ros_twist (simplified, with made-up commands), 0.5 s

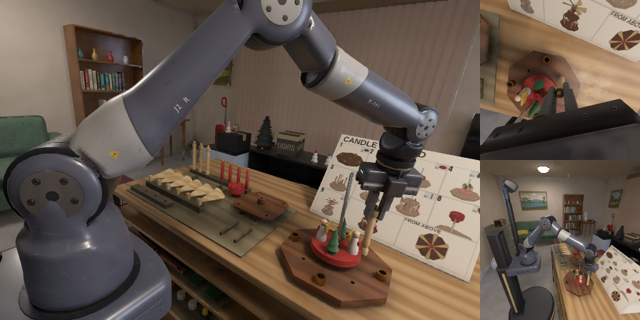R 545 -337 1025, 15 9 -98, 51 -86 0, 16. Base. Camera -52 -377 1287, 77 57 -30, 61 -79 7

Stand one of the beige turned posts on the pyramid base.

twist: {linear: {x: 0.001, y: -0.001, z: -0.016}, angular: {x: 0.00, y: 0.00, z: 0.00}}
gripper: {position: 0.011}
cmd_vel: {linear: {x: 0.000, y: 0.000}, angular: {z: 0.000}}
